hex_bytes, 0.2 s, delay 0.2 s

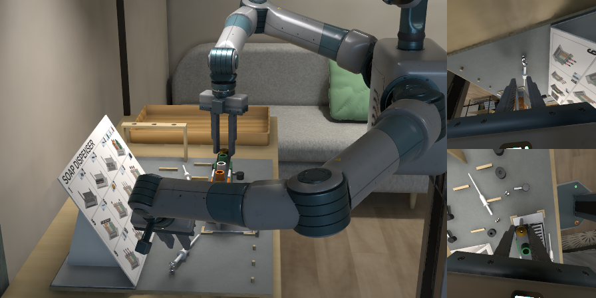R -3 671 1704, 0 100 1, 91 0 -42, 36. L -107 734 1287, 15 76 63, -97 0 23, 27. Base. Camera 1661, 0 37 93, 100 1 0

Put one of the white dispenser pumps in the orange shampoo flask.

7FB8088078037FB2BDB87800800800800800800C9B800800800
